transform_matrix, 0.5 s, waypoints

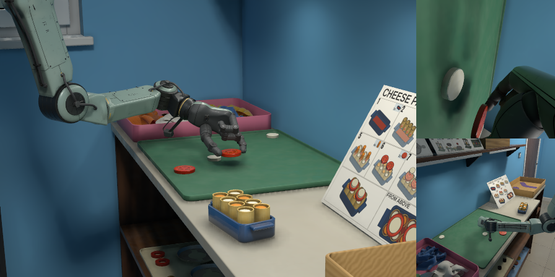R 571 -191 52, -30 -81 -50, 94 -35 0, 34, tips 20 19 148, 20 91 150, 8 53 79, -13 51 70. Base. Camera -686 -1455 501, 66 71 -23, 73 -68 -2
matrix: 0.173 0.937 -0.304 0.571 0.471 -0.350 -0.810 -0.191 -0.865 -0.003 -0.502 0.052; gripper: 0.034; thumb: 0.020 0.019 0.148; index: 0.020 0.091 0.150; middle: 0.008 0.053 0.079; ring: -0.013 0.051 0.070
base: 0.000 0.000 0.000

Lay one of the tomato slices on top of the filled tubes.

matrix: 0.180 0.923 -0.341 0.514 0.467 -0.386 -0.796 -0.257 -0.866 -0.016 -0.500 0.096; gripper: 0.019; thumb: 0.020 0.025 0.148; index: 0.020 0.086 0.149; middle: 0.008 0.053 0.080
